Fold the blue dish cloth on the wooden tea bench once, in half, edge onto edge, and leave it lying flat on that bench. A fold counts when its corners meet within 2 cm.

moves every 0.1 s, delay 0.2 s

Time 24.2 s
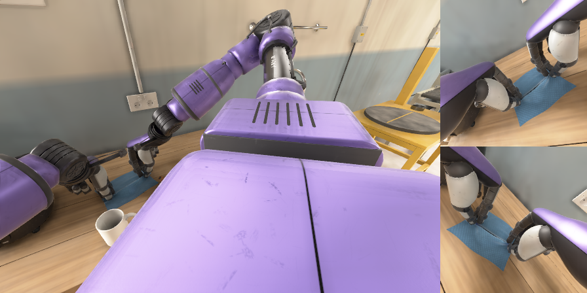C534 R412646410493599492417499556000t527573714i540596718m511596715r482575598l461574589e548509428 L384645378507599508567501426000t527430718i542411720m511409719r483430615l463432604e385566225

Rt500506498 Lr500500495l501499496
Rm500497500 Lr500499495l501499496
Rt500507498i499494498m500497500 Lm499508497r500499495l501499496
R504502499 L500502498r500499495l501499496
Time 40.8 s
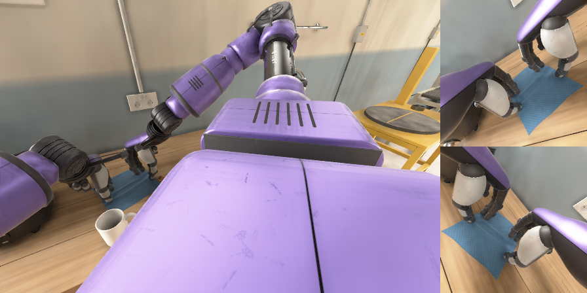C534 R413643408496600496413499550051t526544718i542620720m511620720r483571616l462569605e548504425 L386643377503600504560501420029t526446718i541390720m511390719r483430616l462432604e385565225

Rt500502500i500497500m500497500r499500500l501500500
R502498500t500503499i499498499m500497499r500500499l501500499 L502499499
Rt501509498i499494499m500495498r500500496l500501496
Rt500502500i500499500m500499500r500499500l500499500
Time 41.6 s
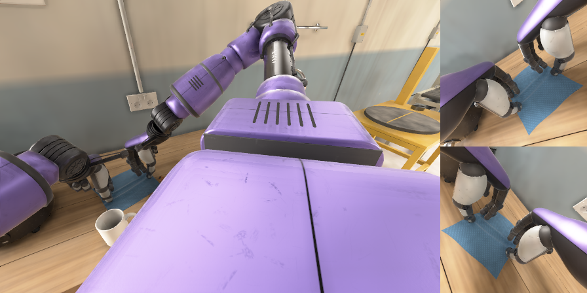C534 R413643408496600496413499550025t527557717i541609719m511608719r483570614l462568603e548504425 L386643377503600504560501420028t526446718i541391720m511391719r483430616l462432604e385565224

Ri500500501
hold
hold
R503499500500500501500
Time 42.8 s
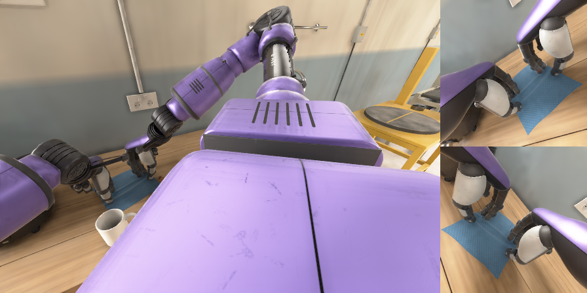C534 R413645408496600496413498550028t526555717i541609720m511609719r483570616l463568605e547506427 L386645377503600505559502420028t526445718i541391720m511391719r483430616l462432604e385566224

Rt501500501
Rm500501501 Lt501501500
hold
hold
Rt501505500i500495500m500496500 Lt500497500i500506499m500504500
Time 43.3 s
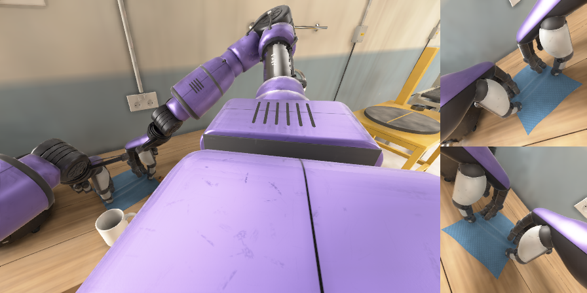C534 R413645408496600496413498550028t526555718i541609720m511609719r483570616l463568605e547506427 L386645377503600504559502420028t526445717i541391720m511391719r483430616l462432604e385566225

Rt500506500i500494500m500495500 L501504500500499500500t500496500i500507499m500505500
R503502500t500507500i500494500m500494500 Lm500505500
Rt500506500i500494500m500495500 L501503500t500496500i500504500m500505500
R502502500t500506500i500494500m500495500 L501503499t500496500i500504500m500505500
Rt500506500i500493500m500495500 Lt500496500i500504500m500505500
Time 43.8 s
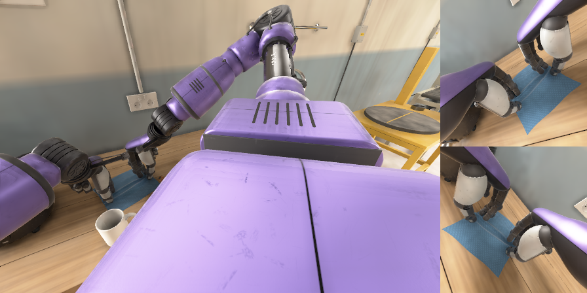C534 R413645408496600496413498550016t527561718i541603720m511603719r483570616l463568605e548506427 L386645377503600504560501420019t526442718i541397719m511396719r483430616l462432604e386566225

Rt500506500i500493500m500495500 Lt500495500i500504500m500505500
Rt500506500i500493500m500495500 Lt500495500i500504500m500505500
Rt500506499i500493499m500495500 Lt500495500i500504500m500505500
R502503500t500506499i500494499m500495500 Lt500495500i500505500m500505500
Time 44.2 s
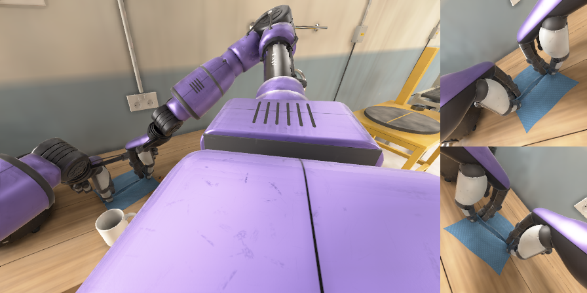C534 R413645408496600496413498550002t527567718i541594720m511597719r483570616l463568605e548506427 L386645377503600504560501420009t526438718i542402719m511403719r483430616l462432604e385566225

Rt500506500m500495500 Lt500495500i500505500m500505500
Rt500505500m500495500 Lt500495500i500505500m500505500
R503502500t500504498i500497499m500498499 Lt500494500i500505500m500505500
Rt500512496i499494498m500494497r500501496l500501497 Lt500494500i500504500
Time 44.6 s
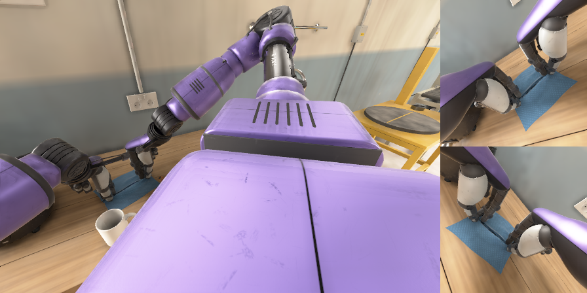C534 R413645408496600496413498550000t527571719i542589720m511592720r483570616l463568605e548506427 L386645377503600504560502420000t526433718i542408719m511409719r483430616l462432604e385566225

Rt501518494i498491497m499491496r500500495l501501495 Lt500494500
R502502500t501520493i497491497m499490496r500500495 Lt500495499
Ri497492497r500500495l501501496 Lt500491497i499505498m500504498r500500498l501500499
Rr500501495l501501496 Lt501485495i498507498m499507497r500500495l501499495
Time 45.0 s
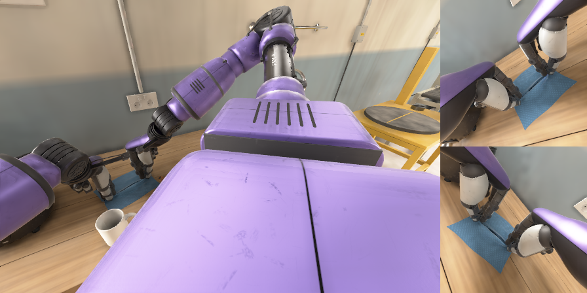C534 R413645408496600497413498550000t527573718i542587719m511592720r483571612l463569601e548506427 L386645377503600504560502420000t526429719i542411720m511412720r483430616l462432604e385566225

Rr500501495l501501496 Lt501481494i497509497m499509496r500500495
Rr500501495l501501496 Lt501482494r500500495l501499496
Rr499501495l500501496 Lr500499495l501499496
Rr499501495l500501496 Lr500499495l501499496
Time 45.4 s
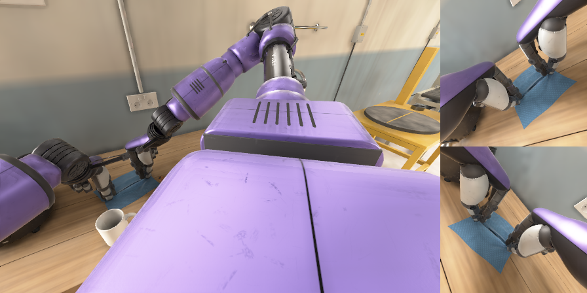C534 R413645408496600497413498550000t526572718i541587719m511591719r483571606l463570596e548507427 L386645377503600505560502420000t526427718i542413720m511413719r483430611l463431600e385566225

Rr499501495l500501496 Lr500499495l501499496
Rr500502497l500501497 Lr499499495l500499496
R503499500r500502498l500502498 L500501499r499499495l500499496
R503496500499500500500r500503498 L500497499500500499500r499499495l500499496
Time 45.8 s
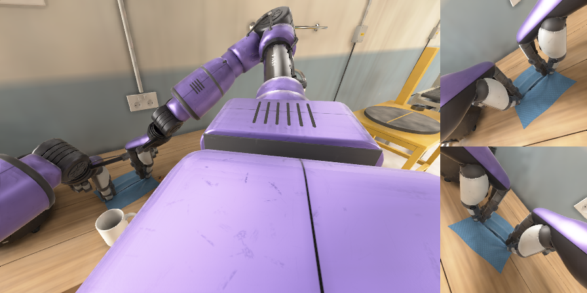C534 R413645408496600497413498550000t526572718i541587719m511591719r483572600l462572591e548507427 L386645377503600505560502420000t526427718i542413720m511413719r483429605l463429595e385566225

R502490500 L501490498r500498496l500499497
R503483499r499502499 L502484498l500498498
R504480498 L503481498r500497498
R505480497 L504481497r499497499
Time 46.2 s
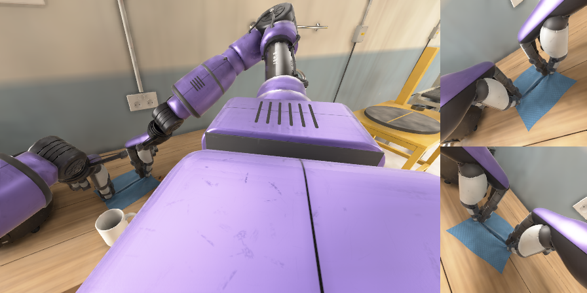C534 R414642408495600495413498550000t526573718i541587719m511591720r483575598l462574589e549505425 L386642376504600505560502420000t526427718i542412720m511413720r483428599l462428590e385566224

R505484497 L505483497r499498499
R505486497e485486495 L505487496t500501500i500497500m500496500r499500502l501502502
R505492498e483490498 L503492497r500503508l502503507
Re484499503 Lr500503511l502504510
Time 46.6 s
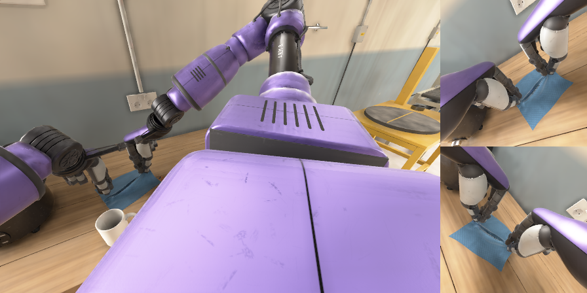C534 R415635407495600496413498550000t526573718i541587719m511591720r482575598l461574589e551497421 L387635376504600505560502420000t526427718i542412720m511413720r482425598l461426589e384562223

R502500501 Lr500503511l501503509
Lt500499499r500501507l501502506
Lr500501505l500501504
L502498499
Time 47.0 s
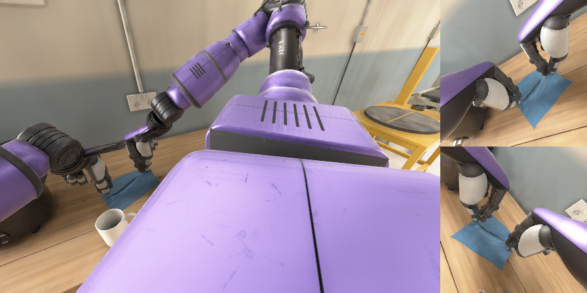C534 R415633406496600496413498550000t526573718i541587719m511591720r482575598l461574589e551494419 L387634375504600505560501420000t526428718i542409720m511409720r482429611l463431600e384561223

Lt500498499i499501499m500501499r500500501
Lr500500499l501499499
Lt500497499r500499498l501499498
Li500502499r500499496l501499496
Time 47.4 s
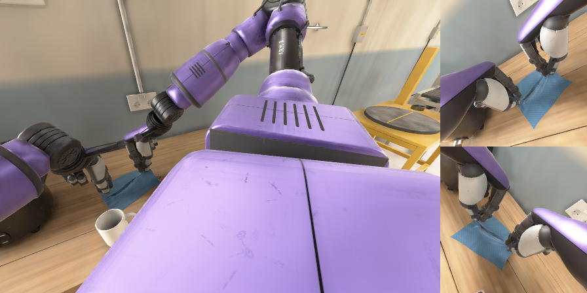C534 R415633406496600496413498550000t526573718i541587719m511591720r482575598l461574589e551493419 L387634375504600505560501420000t526427717i541409720m511409719r483430614l462432603e384561223

Lt500498500i500501500m500499500
L502500500t500507501i501491501m500491501r500501500l501500500
L502501500500499501500t500517501i501482501m500490499r500500504l500500503
L502501500t500525500i500479500m500481499
